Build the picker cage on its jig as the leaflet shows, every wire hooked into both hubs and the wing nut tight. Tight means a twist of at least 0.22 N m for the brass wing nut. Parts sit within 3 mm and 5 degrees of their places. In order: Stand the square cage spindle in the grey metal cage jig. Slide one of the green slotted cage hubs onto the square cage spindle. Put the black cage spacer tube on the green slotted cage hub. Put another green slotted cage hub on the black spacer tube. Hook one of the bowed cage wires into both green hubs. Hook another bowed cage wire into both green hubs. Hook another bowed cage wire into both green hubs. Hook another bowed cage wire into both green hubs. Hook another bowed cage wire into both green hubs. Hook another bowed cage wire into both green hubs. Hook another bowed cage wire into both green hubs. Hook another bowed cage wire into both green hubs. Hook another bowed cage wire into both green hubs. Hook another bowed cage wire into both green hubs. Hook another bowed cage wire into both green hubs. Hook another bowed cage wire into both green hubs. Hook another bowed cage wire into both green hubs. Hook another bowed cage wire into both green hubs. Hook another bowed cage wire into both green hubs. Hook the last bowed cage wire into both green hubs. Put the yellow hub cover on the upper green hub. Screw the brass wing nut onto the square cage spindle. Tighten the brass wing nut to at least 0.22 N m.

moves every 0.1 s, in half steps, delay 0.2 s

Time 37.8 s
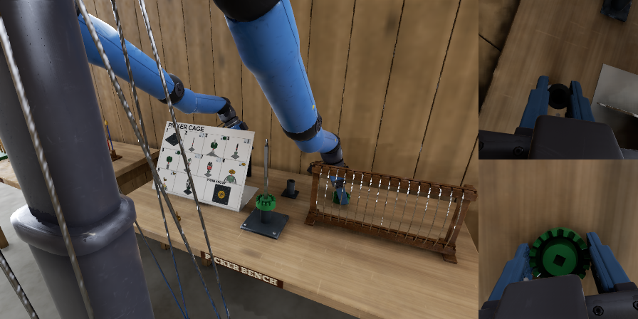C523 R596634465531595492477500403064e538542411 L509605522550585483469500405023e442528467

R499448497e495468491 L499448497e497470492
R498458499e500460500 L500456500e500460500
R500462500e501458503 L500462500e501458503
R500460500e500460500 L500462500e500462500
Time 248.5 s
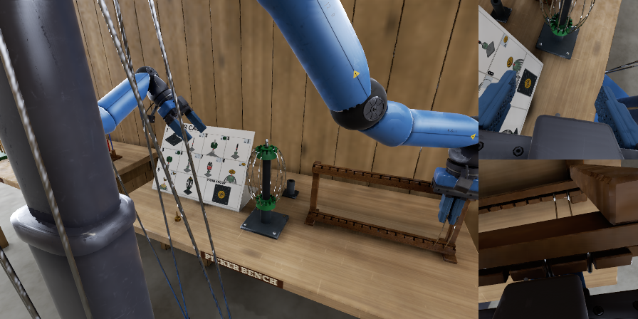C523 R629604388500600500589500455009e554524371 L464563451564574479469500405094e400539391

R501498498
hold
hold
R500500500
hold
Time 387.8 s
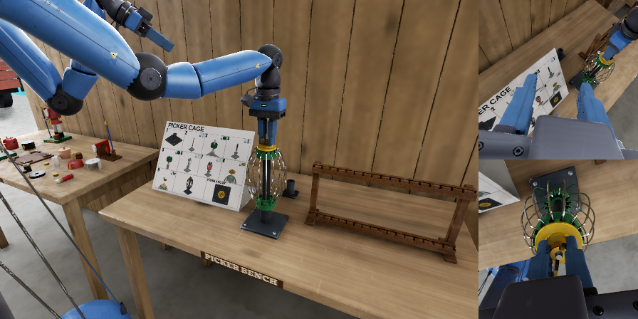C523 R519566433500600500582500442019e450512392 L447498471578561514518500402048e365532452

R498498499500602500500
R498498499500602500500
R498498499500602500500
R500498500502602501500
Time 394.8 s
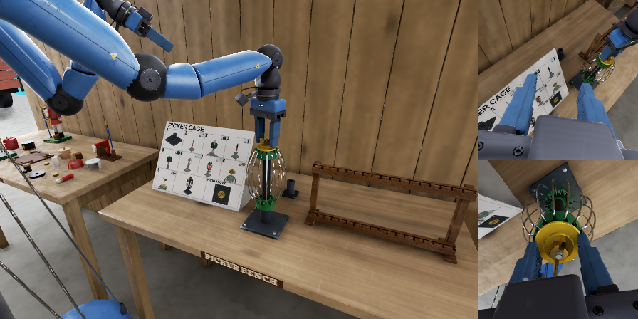C523 R519566433500600501568500427044e450512392 L447498471578561514518500402048e365532452

R500500500500500500505
R500498500500500500505
R498498499500500500505
R498500499500500500505
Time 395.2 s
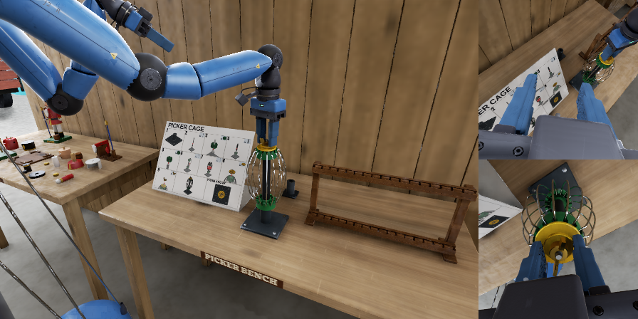C523 R519566433500600501568500427034e450512392 L447498471578561514518500402048e365532452

R500500500500500500505
R500500500500500500505
R500500500500500500505
R498500499500500500505
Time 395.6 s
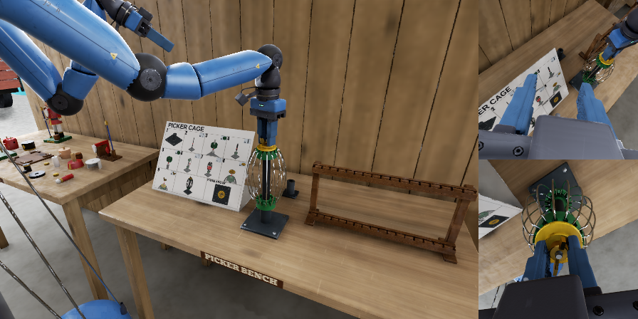C523 R519566433500600500568501427024e450512392 L447498471578561514518500402048e365533452

R498500499500500500505
hold
hold
R500500500500500500505
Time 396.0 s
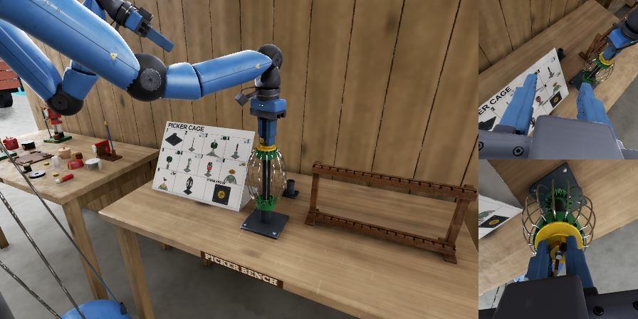C523 R519566433500600501568500427019e450512392 L447498471578561514518500402048e365532452

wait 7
R500500500500508500500
R500500500500522500500
R500500500500534500500
R500500500500540500500
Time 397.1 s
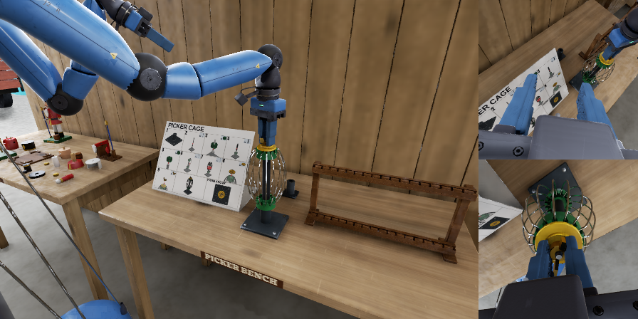C523 R519566433500600500564500423019e450512392 L447498471578561514518500402048e365532452

R500500500500552500500
R500500500500570500500
R500500500500572500500
R498500499500558500500
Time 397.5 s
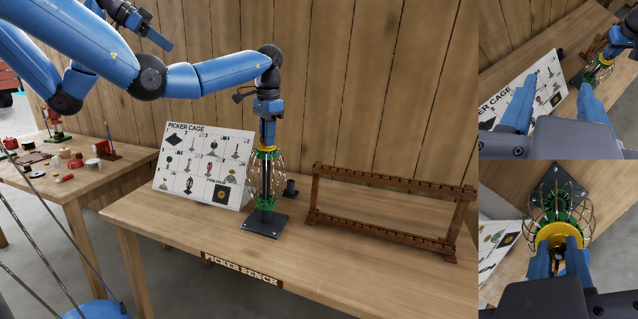C523 R519566433500600500533500406019e450512392 L447498471578561514518500402048e365532452

R497500501500538500500
hold
R499500502500504500500
hold
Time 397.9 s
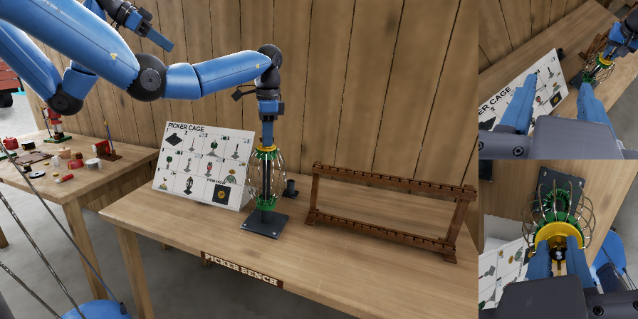C523 R519566433500600500497500400020e450512392 L447498471578561514518500402048e365532452

hold
R500500500500502500492
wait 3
R500498500500506500500
R500498500500512500500
R499498502500520500500
R499498502500524500500
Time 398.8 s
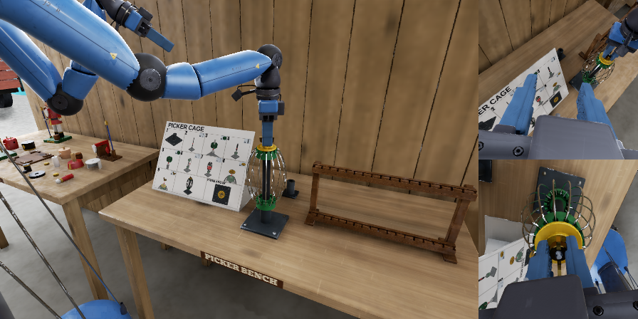C523 R519566433500600500495500400020e450512392 L447498471578561514518500402048e365533452

R499498502502526501500
R499500502502526501500
R499500502500526500500
R499500502500526500500
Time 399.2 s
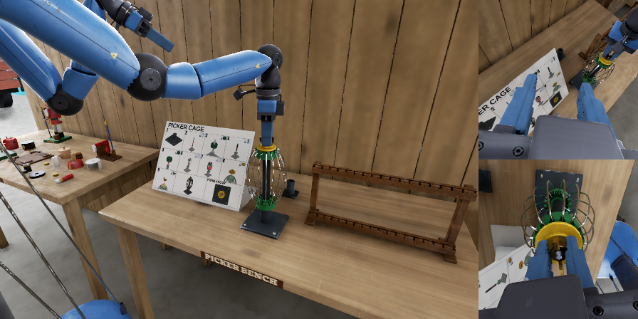C523 R519566433500600500479500402020e450512392 L447498470578561514518500402048e365532452

R499500502500520500500
R499500502500514500500
hold
hold
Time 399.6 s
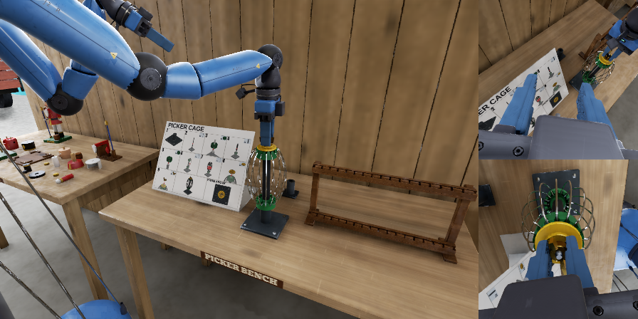C523 R519566433500600500462500408020e450512392 L447498470578561514518500402048e365532452

R500500500500504500500
R500500500500508500500
R500500500501512498500
R499500502501516498500
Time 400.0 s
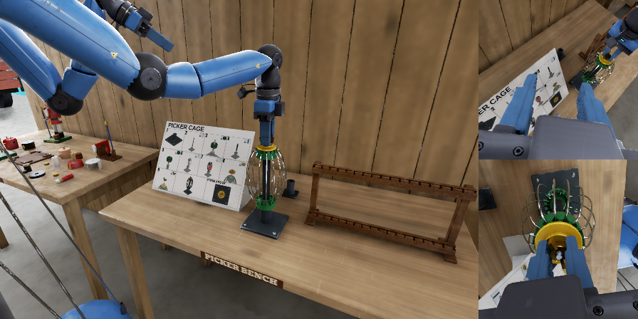C523 R519566433500600500458500409019e450512392 L447498471578561514518500402048e365532452

R499500502500516500500
R500500500502516501500
R500500500502514501500
R500500500500510500500
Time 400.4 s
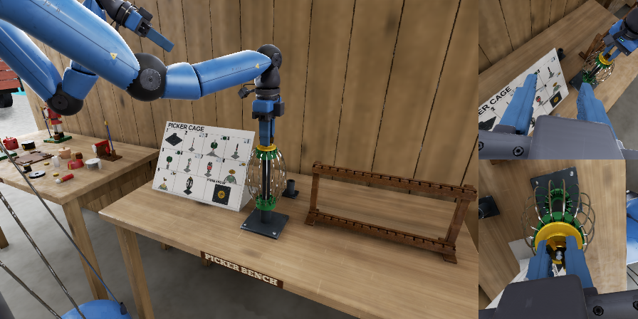C523 R519566433500600500448500414019e450512392 L447498471578561514518500402048e365532452

R499500502500506500500
hold
hold
R499500502500506500500
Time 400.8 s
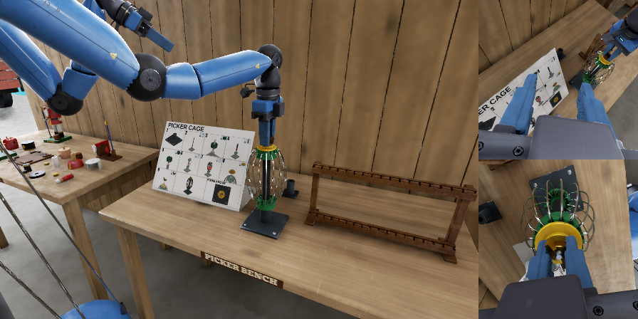C523 R519566433500600500443500418019e450512392 L447498470578561514518500402048e365532452

R499500502500508500500
R499498502500506500500
hold
hold
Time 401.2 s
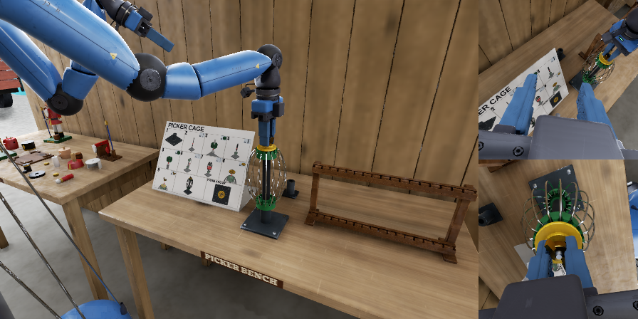C523 R519566433500600500440500420019e450512392 L447498470578561514518500402048e365532452

R499498502500498500500
R499498502500496500500
R499498502500496500500
hold
hold
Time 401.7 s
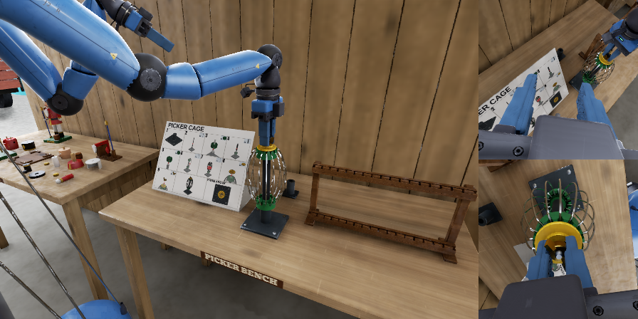C523 R519566433500600500441500419019e450512392 L447498471578561514518500402048e365532452

R500498500502500501535
hold
hold
hold
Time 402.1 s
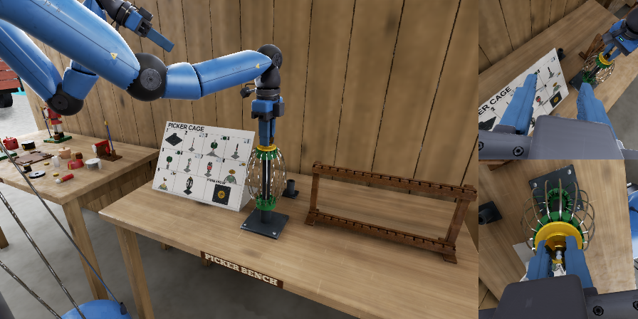C523 R519566433500600500442500418019e450512392 L447498471578561514518500402048e365532452

hold
hold
hold
hold
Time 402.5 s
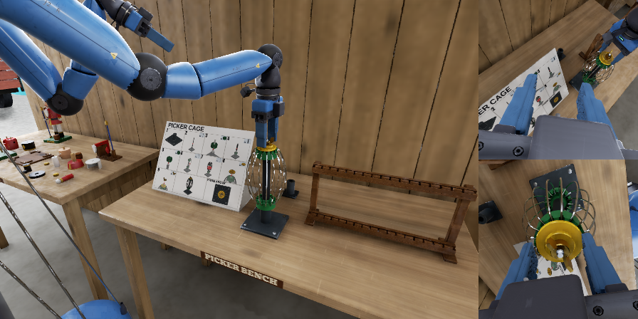C523 R519565433500600500442500418054e450512392 L447498471578561514518500402048e365532452

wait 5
R500490500
R501480498
R501470498
R498466499
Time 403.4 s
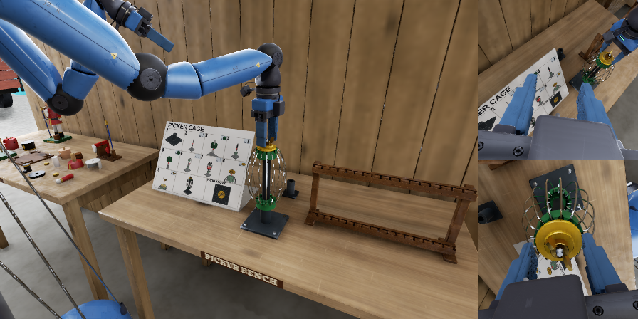C523 R519564433500600500442500418054e450512392 L447498471578561514518500402048e365533452

R494458498501500496500
R488450493503500493500
R474450483508500486500
R462454476513500477500
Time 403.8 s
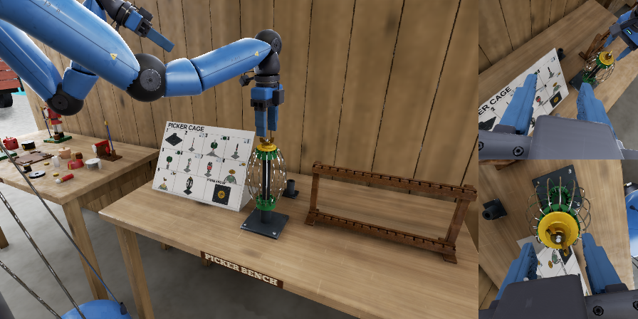C523 R518556433502600501442502418054e450512392 L448499471578561514518500402048e365532452

R453456473514500475500
R451454472515500474500
R453456473517500474500
R455462473516500476500
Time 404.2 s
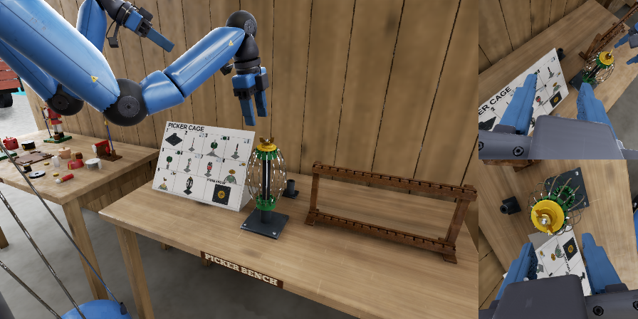C523 R510545427519598511444520420054e440524386 L447498471578561514518500402048e365532452

R463468479513500479500
R470472484509500484500
R479480487506500490500
R486488492506500491500
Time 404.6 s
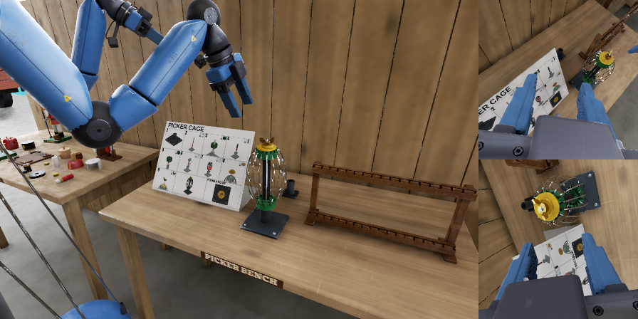C523 R501537422536591522449538423054e427533378 L447498471578561514518500402048e365532452

hold
hold
R500500500
hold
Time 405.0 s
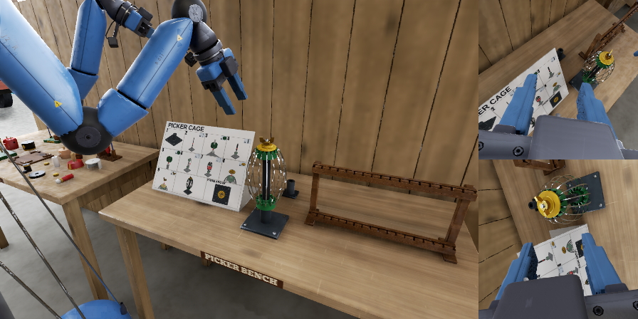C523 R498534421541588524451543424054e423535376 L447498471578561514518500402048e365532452

hold
hold
hold
hold
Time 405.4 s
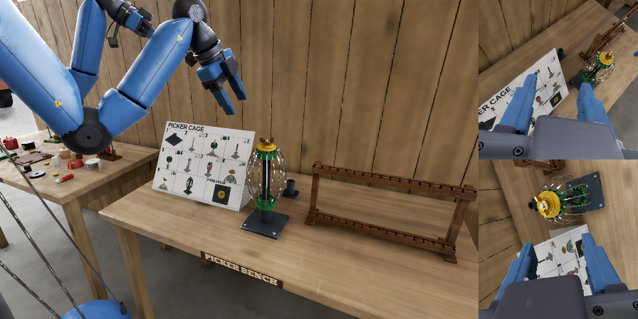C523 R498534421540588524451543424054e423535376 L447498471578561514518500402048e365532452

hold
hold
hold
hold
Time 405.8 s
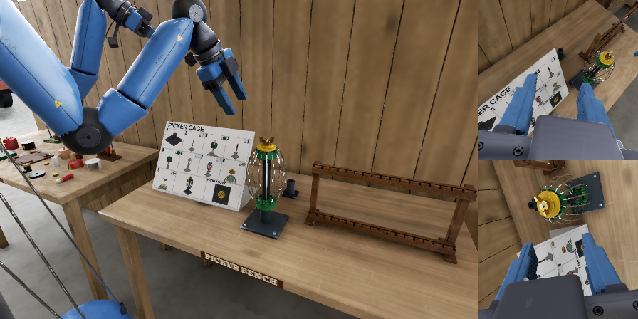C523 R498534421540588524451543424054e423535376 L447498471578561514518500402048e365532452

done
